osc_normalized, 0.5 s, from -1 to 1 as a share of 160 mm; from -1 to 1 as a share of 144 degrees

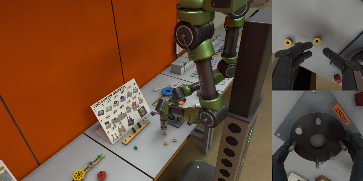R 338 -56 841, 0 1 -100, -77 63 0, 114, tips 0 -66 146, 12 65 147, -12 65 147. L 305 126 875, 0 0 -100, 50 -86 0, 22, tips 0 20 145, 12 -19 146, -12 -19 147. Base. Camera -292 983 1883, 57 -60 -56, -76 -64 -10

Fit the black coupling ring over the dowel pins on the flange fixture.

[-0.001, -0.004, -0.013, 0.000, 0.000, 0.000, -0.91, 0.000, -0.111, -0.016, 0.000, 0.098, -0.013, 0.000, 0.097, -0.012, 0.000, 0.000, 0.000, 0.000, 0.000, 0.000, 0.64, 0.000, 0.000, 0.000, 0.000, 0.000, 0.000, 0.000, 0.000, 0.000, 0.000, 0.000, 0.000]
